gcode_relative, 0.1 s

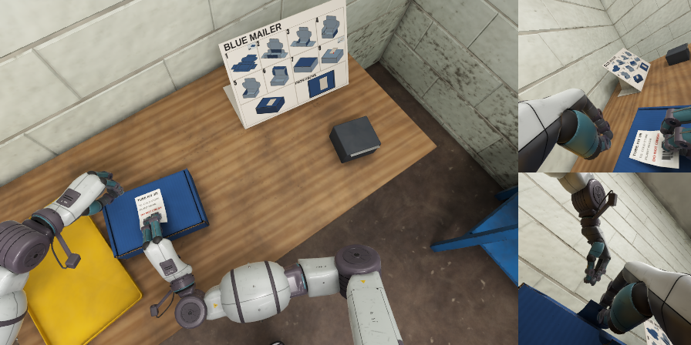R 671 44 113, 91 -1 -40, 40 0 91, 0, tips 22 51 152, 29 66 154, 6 65 154. L 769 99 184, 21 -22 -95, -65 70 -31, 0, tips 21 -54 152, 31 -65 154, 6 -61 153. Base. Camera 406 -161 978, 30 -13 -94, -41 -91 0

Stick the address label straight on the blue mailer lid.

T1 G91 G1 X-0.3 Y0.2 Z-0.3
T2 G91 G1 X0.0 Y0.0 Z0.0 A0.0 B0.0 C0.0 S0.4
